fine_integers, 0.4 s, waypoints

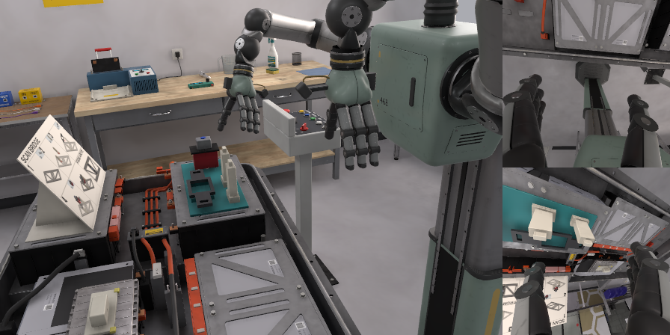R 441 -355 336, 29 36 -89, -44 87 21, 126, tips 0 -75 145, 23 74 147, 0 74 147, -23 74 147. L 313 124 436, 0 0 -100, 0 -100 0, 126, tips 0 76 145, 23 -74 147, 0 -74 147, -23 -74 147. Base. Camera 637 835 741, -18 -90 -41, -97 22 -6
44130,-35473,33639,-5645,26821,4242,12610,0,-7533,14508,2303,7365,14673,0,7365,14673,-2303,7365,14673,31313,12383,43581,31408,23,-32,12610,0,7574,14486,2303,-7404,14655,0,-7404,14655,-2303,-7405,14655,0,0,0

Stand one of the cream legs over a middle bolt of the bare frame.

47136,-28215,31047,-12040,24313,4229,12610,0,-7528,14510,2303,7360,14675,0,7360,14675,-2303,7360,14675,31285,12388,43571,31398,18,-41,12610,0,7574,14486,2303,-7404,14655,0,-7404,14655,-2303,-7405,14655,-5,-7,-2
